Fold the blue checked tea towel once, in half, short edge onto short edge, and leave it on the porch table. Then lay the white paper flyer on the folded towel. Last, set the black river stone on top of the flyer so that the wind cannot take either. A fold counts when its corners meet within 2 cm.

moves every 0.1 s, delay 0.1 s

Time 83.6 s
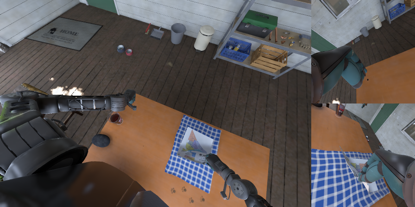C569 R581698226500600500453500588000t514535626i520545624m504546625r487547621e607585147 L464679325500600500478500402000t521456580i518452625m506456574r490460566e371604286

R508534475
R507530476
R506527478
R505525479
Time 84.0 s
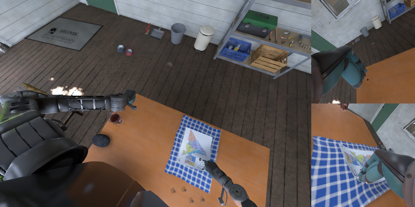C569 R584711217500600500453500588000t514535626i520545624m504546625r487547621e604591143 L464679325500600500478500402000t521456580i518452625m506456574r490460566e371604286

R505524480
R505523482
R503514489
R501505496
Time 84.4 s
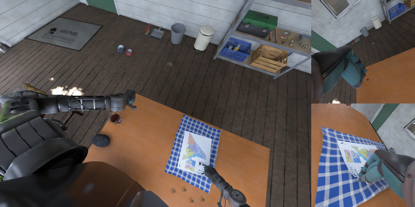C569 R586722208500600500453500588000t514535626i520545624m504546625r487547621e599599139 L464679325500600500478500402000t521456580i518452625m506456574r490460566e371604286

hold
hold
hold
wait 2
Rt502520494i500497499m500501499r500504501
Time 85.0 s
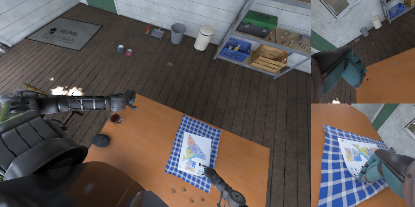C569 R586723208500600500453500588000t514535626i520545624m504546625r487547621e599599139 L464679325500600500478500402000t521456580i518452625m506456574r490460566e371604286

Rt502504497i501512502m499514501r500512501
Rt501490498i501523501m500520500r499521501
Rt501484499i500522501m500524501r500521500
Rt500483500i500519500m500515500
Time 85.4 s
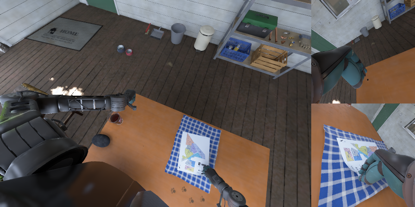C569 R586723208500600500453500588020t515529624i521564625m504565626r487566622e599599139 L464679325500600500478500402000t521456580i518452625m506456574r490460566e371604286

Rt500492500i500508500
hold
hold
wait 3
R501493498 L499508480500500498500
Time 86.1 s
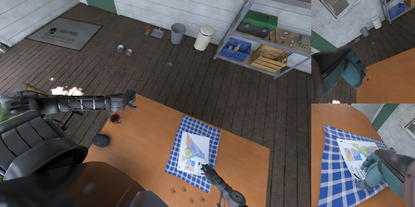C569 R586723208500600500453500588036t515521624i521572625m504572626r487572622e599599139 L464679325500600500478500402000t521456580i518452625m506456574r490460566e371604286

R502487497 L498517460499500496500
R503484494 L497522449498500494500
R503483496 L496521452499501494500
R503482498 L494519454499501495500e492503476
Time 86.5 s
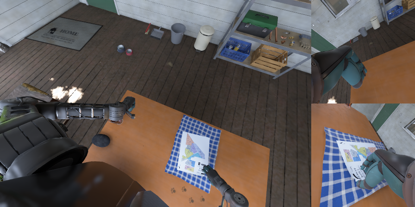C569 R587718207500600500453500588036t515521624i521572625m504572626r487572622e599595137 L463685312505600499478500402000t521456580i518452625m506456574r490460566e369606280

R503482498 L493519452499500495500e492502476
R504480499500501500500 L489519453
R505477501500503500500 L483519454
R505475503500504501500 L480518456
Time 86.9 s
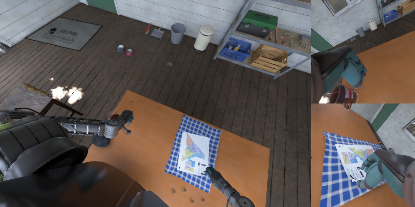C569 R588710206500600501453500588036t515521624i521572625m504572626r487572622e600588134 L460693292512599498478501402000t521456580i518452625m506456574r490460566e366607269

R505475504500504501500 L478517457
R506475505500504500500 L476516458499500500500e493492481
R507476505500504500500 L474515460e494490493
R508477507500505500500 L469513467e496488512
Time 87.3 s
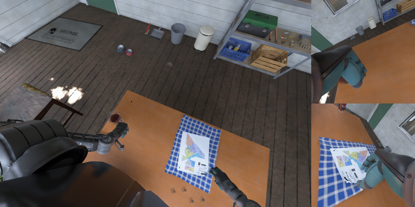C569 R591699207500600500459500591036t515521624i521572625m504572626r487572622e601581131 L451700274512599498478500402000t521456580i518452625m506456574r490460566e362604258

R509479508500505500500 L463510475e498486527
R509482509500505500500 L456507482e499483535
R511484509500505500500 L453505486e500482532
R512485509500505500500 L450505489e501482528
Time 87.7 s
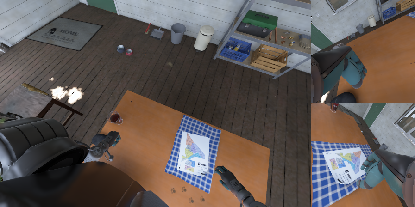C569 R594690210500600500465500594036t515521624i521572625m504572626r487572622e600575129 L436704262512599497478500402000t521456580i518452625m506456574r490460566e361599267

R513485510500505500500 L449504492e501483523
R513488510500504500500 L449502496e503485523
R512490509500503500500 L449501499
R513491510500503500500 L449500502
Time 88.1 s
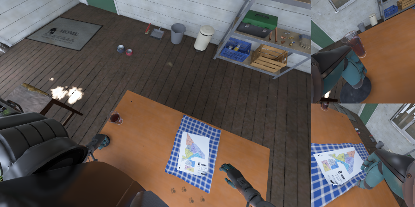C569 R600684214500600500472500596036t515521624i521572625m504572626r487572622e600573129 L415706258512599497478500402000t521456580i518452625m506456574r490460566e361591278

R513492509500503500500 L452500502e502489512
R508495505 L470500502e503495509
L490500502
hold
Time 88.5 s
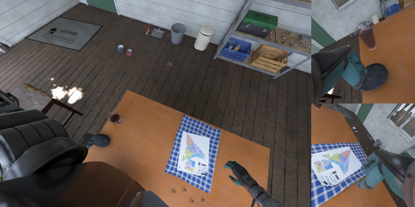C569 R604681218500600500475500597036t515521624i521572625m504572626r487572622e600573129 L396706259512599497478500402000t521456580i518452625m506456574r490460566e362587283

hold
hold
Lt499501510i498487503m500499505r500500501
Lt496514532i498459503m499488524r499498515
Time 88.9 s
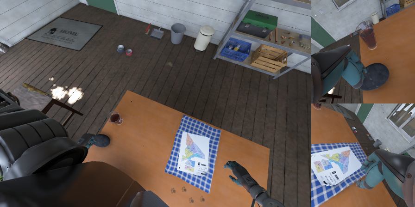C569 R604681218500600500475500597036t515521624i521572625m504572626r487572622e600573129 L396707259512599497478500402000t521456581i517452625m506456574r490460566e362587283

Lt496542541i501433492m498454540r497475542
Lt496570523i504434483m498423530r496438546
Lt497568497i504457481m499425509r497413522
Lt496543485i503483488r500431498
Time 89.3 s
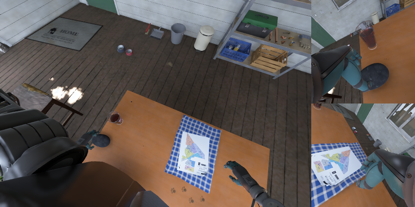C569 R604681217500600500475500597036t515521624i521572625m504572626r487572622e600573129 L396707258512599497478500402096t517507623i518384618m504400617r487423614e362587283

Lt498517489i502491493
Lt500508494r501490494
Lt501503496i501496497
L501502500501501500500t501498502i500507506m500506505r500506505
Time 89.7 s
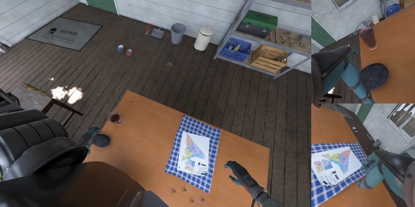C569 R605681217500600500475500597036t515521624i521572625m504572626r487572622e600573129 L396707258512599497478500402096t515535608i521371608m504370608r487370605e362587283

L506513502t500489509i500513510m500512510r500511510
L511524504500501500500r500511509
L511528504t500490507m500505504r500505504
L507527503t500497502i500501500r500504502
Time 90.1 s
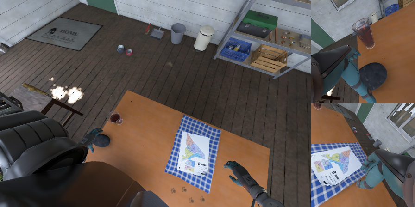C569 R605681217500600500475500597036t515521624i521572625m504572626r487572622e600573129 L399713260512599497477500403096t515526616i521382617m504381617r487380614e362591280

L503525501t500497500i500505502m500502500
L501524501t500505496i500501501m500503502
L501523501t500500499
L500521500t500493503i500502501m500502501
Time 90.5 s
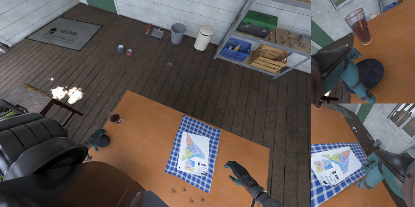C569 R605681217500600500475500597036t515521624i521572625m504572626r487572622e600573129 L401724260512599497477500403096t515525615i521385618m504383618r487383615e363598274

L500513499t501477509i500511504m500506501
L500505500t500499501i501500500m500499500
Lt500507497i500496498m500498500
Lt500512496
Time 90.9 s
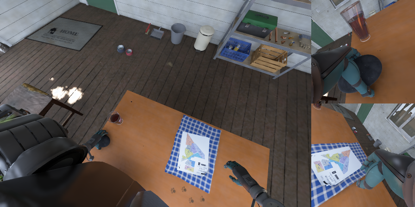C569 R605681217500600500475500597036t515521624i521572625m504572626r487572622e600573129 L401729260512599497477500403096t515518619i521387619m504384619r487383615e364603271

Lt500501501i500502502m500504503r500504503
L497500500t500497502i500503502
L495500501t500496502i500504503m500505503r500504503
Lt500493503i500505503m500505503r500505503
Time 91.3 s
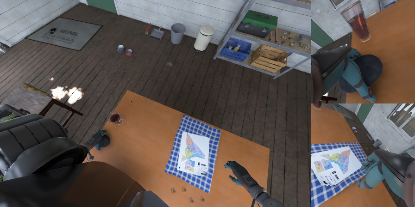C569 R605681217500600500475500597036t515521624i521572625m504572626r487572622e600573129 L400729260512599498477500403096t515520619i521387620m504386621r487386618e364602271

L498500500t500494503m500506503r500505503
Li500506503r500505503
Lt500496502i500505503m499507503r500505502
Lt500495502m499507502r500506501
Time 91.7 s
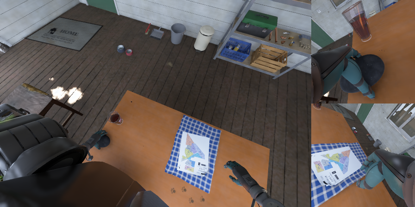C569 R605682218500600500475500597036t515521624i521572625m504572626r487572622e600573129 L400729261512599498476501403096t515514622i521393624m505388623r488392621e364602271

Lt500499500i500504502m499508502r500506500
Li500501500r500505500
Lr500505500
Lt500501500i500498500r500505500
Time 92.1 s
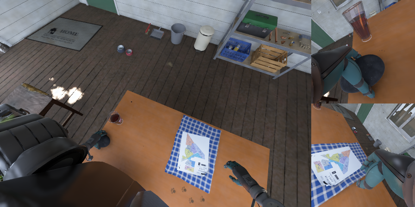C569 R605682218500600500475500597036t515521624i521572625m504572626r487572622e600573129 L400728261512599499477501403096t515513622i521397625m505390624r488399622e364602271

Lr500505500
Li500498499r500505500
Lm499502500r500505500
Lt500490503i500504501m499503500r500494500
Lt500489503
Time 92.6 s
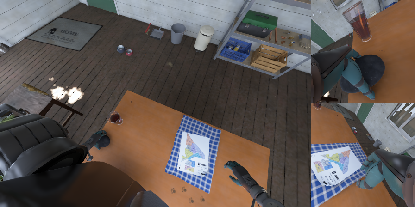C569 R604682218500600500475500597036t515521624i521572625m504572626r487572622e600573129 L400728261512599499477501403096t515515622i521395624m505391624r488406622e364602271

Lm500504501r500493500
hold
L502500498t500494502i500504501m500504501
L509491498
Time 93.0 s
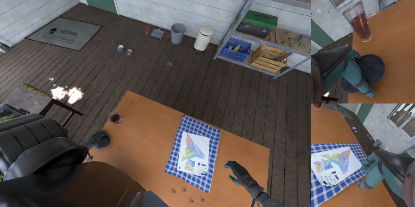C569 R604681218500600500475500597036t515521624i521572625m504572626r487572622e600573129 L399728261512599498477501403096t515512623i521396625m504391624r488399622e364602271

L518481498
L527478498t501491503i500503501m500502501r500501500
L532481499t501490502i500501500m500503501r500503500
L538486497t500491502i500501500m500504501r500504500
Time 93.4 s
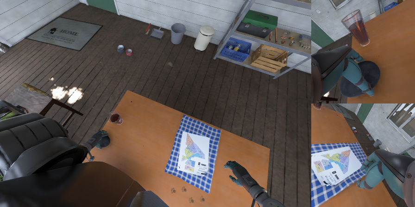C569 R604681217500600500475500597036t515521624i521572625m504572626r487572622e600573129 L406722260512599497477500403093t515507625i521404627m504395625r488399622e363599274

L541491495t500492501i500503500
L528496496t500507499i500496499m500501500r500501500
Lt500506498i500499499m500504500r500505500
Lt500504498i500500499
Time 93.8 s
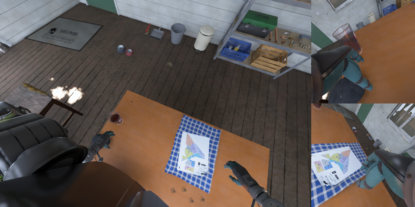C569 R605681217500600500475500597036t515521624i521572625m504572626r487572622e600573129 L421718259512599497477500403082t515498626i521404627m504399626r488402622e364601273

Lt500498499i500502499m500504499r500505500
Lt500497499i500502499m500504499r500505500
L500500500t500496500i500503500m500505500r500505500
Lt500494500i500505500m500506500r500505500
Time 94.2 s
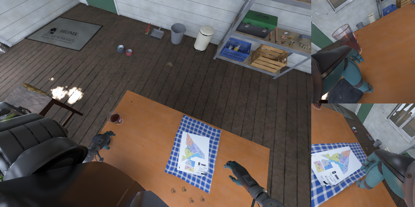C569 R605681217500600500475500597036t515521624i521572625m504572626r487572622e600573129 L421718259512599497477500403082t515501624i521405625m504404625r488408622e364601273

Lt500494500i500505500m500505500r500505500
Lt500495500i500504500m500505500r500505500
Lt500495500i500504500m500505500r500505500
Lt500495500i500505500m500505500r500505500
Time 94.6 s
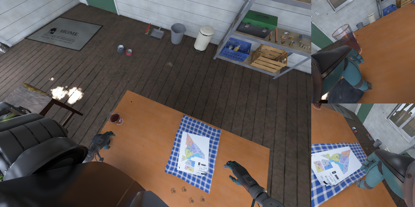C569 R605681217500600500475500597036t515521624i521572625m504572626r487572622e600573129 L421718259512599497477500403070t515495624i521410625m504410625r488415622e364601273

Lt500495500m500505500r500505500
Lt500495500i500505500m500505500r500505500
Lt500495500i500505500m500505500r500505500
Lt500496500i500505500m500505500r500505500
